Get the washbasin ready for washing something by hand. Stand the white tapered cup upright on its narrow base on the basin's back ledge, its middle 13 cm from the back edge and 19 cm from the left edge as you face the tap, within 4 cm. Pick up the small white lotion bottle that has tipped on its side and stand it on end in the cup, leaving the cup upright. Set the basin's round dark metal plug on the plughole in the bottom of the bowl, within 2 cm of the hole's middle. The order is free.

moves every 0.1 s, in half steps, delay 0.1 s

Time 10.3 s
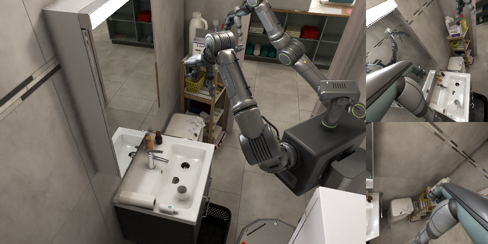C542 R562660608500600500450500587114t518487647i525624648m505625649r485625645l467623622e632667565 L512650472500600500550500413114t518513647i528376648m508376649r488452579l475453571e552649389

R506444500e499444496 L504444499e495446503
R505446497e498446499 L504444499e493446502
R505450497e494456507 L504450499e490450497
R505460497e493466509 L504458499e487458496
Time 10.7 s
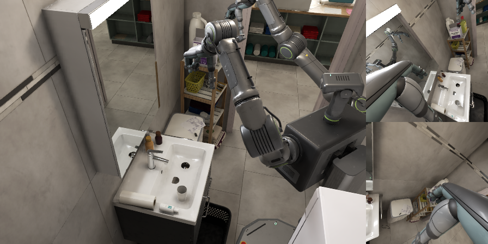C542 R562651608500600500450500587114t518487647i525624648m505625649r485625645l467623622e632658566 L512642472500600500550500413114t518513647i528376648m508376649r488452579l475453571e552640389

R507470498e494474507 L504470499e488470497
L504480499
hold
hold
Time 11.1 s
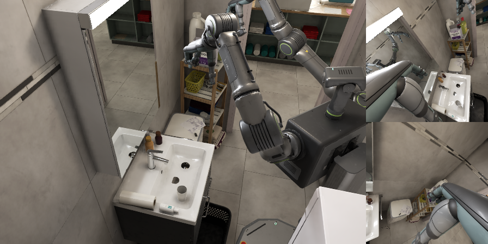C542 R562648608500600500451500587114t518487647i525624648m505625649r485625645l467623622e631656567 L512638472500600500549500413114t518513647i528376648m508376649r488452579l475453571e551637388

R507496498
L507496498
hold
hold
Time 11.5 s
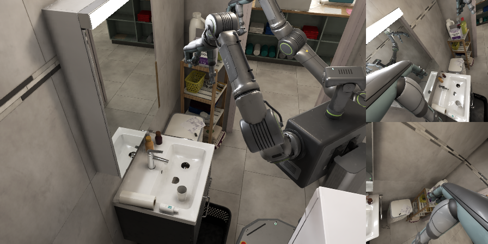C542 R562648608500600500450500587114t518487647i525624648m505625649r485625645l467623622e631656567 L512638472500600500550500413114t518513647i528376648m508376649r488452579l475453571e551636388

hold
L504498499
L502500501
L499506502498500499500
L497512503
L494520507496500499500
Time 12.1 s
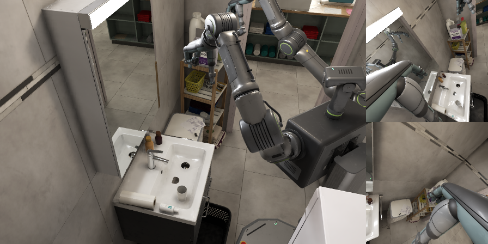C542 R563648608500600500450500587114t518487647i525624648m505625649r485625645l467623622e631656567 L512639472501600499550499413114t518513647i528376648m508376649r488452579l475453571e550637389

L489526509494500498500
L486534513493500496500
L482540514491500495500
L479548515489500495500
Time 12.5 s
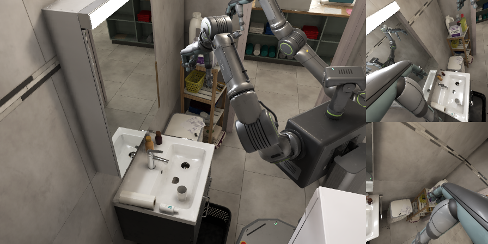C542 R562648608500600500450500587114t518487647i525624648m505625649r485625645l467623622e631656567 L509644474503600496550495413114t518513647i528376648m508376649r488452579l475453571e547638390

L477556516489500495500
L476564518487500494500
L476572520487500494500
L474578520485500494500
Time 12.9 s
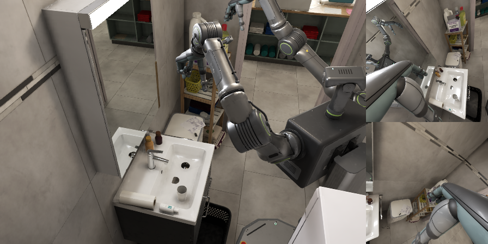C542 R562648608500600500450500587114t518487647i525624648m505625649r485625645l467623622e631656567 L505654477506599489549487414114t518513647i528376648m508376649r488452579l475453571e541640392

L474586520485502494500
L474594520483502493500
L474602518483502493500
L477610516482502491500
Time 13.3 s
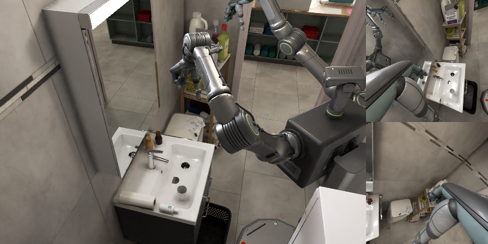C542 R562648608500600500450500587114t518487647i525624648m505625649r485625645l467623622e631656567 L500669480510597480548477415114t518513647i528376648m508376649r488452579l475453571e533644395

L477616514482502491500
L482624512482504491500
L485630508482506491500
L490634506482506491500
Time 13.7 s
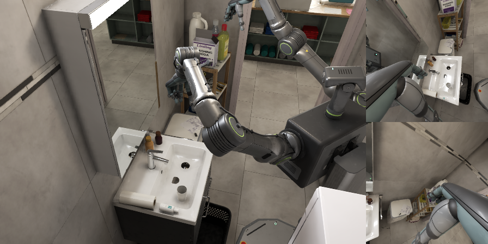C542 R562648608500600500450500587114t518487647i525624648m505625649r485625645l467623622e631656567 L496688482515594470545466417114t518513647i528376648m508376649r488452579l475453571e524651398

L496640501482506491500
L502644499482506491500
L511650499484508489500
L515650504491506489500
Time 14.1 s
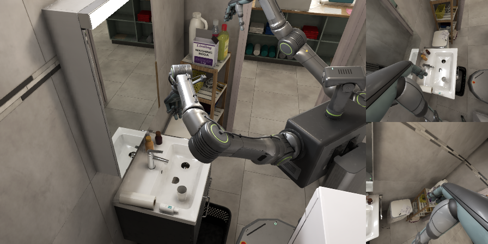C542 R562648608500600500450500587114t518487647i525624648m505625649r485625645l467623622e631656567 L495711482520589460539455420114t518513647i528376648m508376649r488452579l475453571e514661400

L520642518501502488500
L524624534514498487500
L524606546522494488500e476540506
L527592551527492487500e482530503
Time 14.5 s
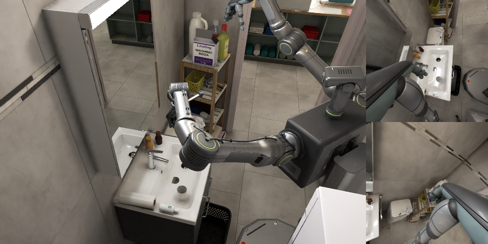C542 R562648608500600500451500587114t518487647i525624648m505625649r485625645l467623622e631656567 L498733487526589462536455418114t518513647i528376648m508376649r488452579l475453571e507672401

L527582551529488487500e489522503
L531578552531486486500e484534499
L533574551532484484500e482538497
L536572548532484482500e483540493
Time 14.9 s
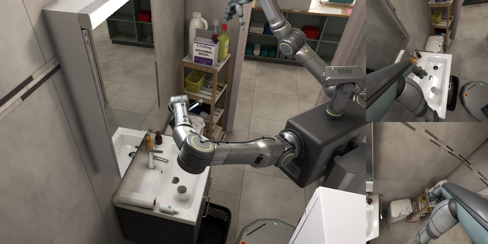C542 R563647608500600500451500587114t518487647i525624648m505625649r485625645l467623622e631656567 L503747496535591478538464415114t518513647i528376648m508376649r488452579l475453571e505675401

L537568544533482480500e484542491
L540562541535482479500e488546490
L543556539535480479500e489546487
L544548535536478477500e490546485
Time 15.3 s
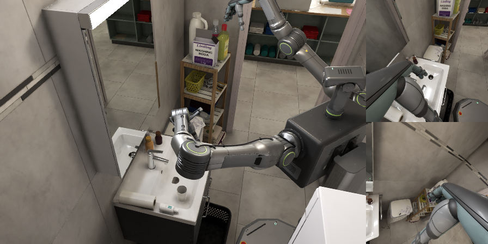C542 R562647608500600500450500587114t518487647i525624648m505625649r485625645l467623622e631656567 L509758504547588497542475413114t518513647i528376648m508376649r488452579l475453571e503682400

L545542531534476476500e493548481
L543536525534474474500e495548482
L542530520535474472500e496548476
L541524516535474472500e499548473
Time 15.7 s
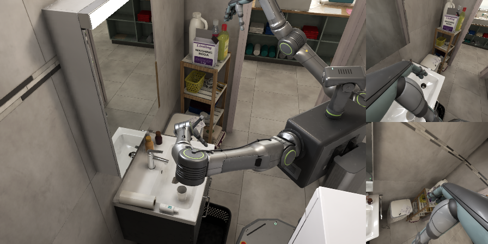C542 R562647608500600500450500587114t518487647i525624648m505625649r485625645l467623622e631656567 L516764510558579519550484415114t518513647i528376648m508376649r488452579l475453571e502688397

L538516511535472471500e502548471
L536510506535470471500
L531502500536470469500
L528496496534468468500
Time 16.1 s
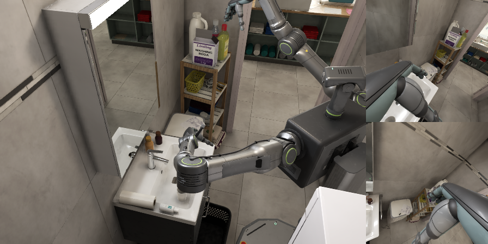C542 R562647608500600500450500587114t518487647i525624648m505625649r485625645l467623622e631656567 L521766514565563543561491421114t518513647i528376648m508376649r488452579l475453571e503693393

L518492488534466468500
L501490484536460469500
L476494475536454469500
L450500463536446469500
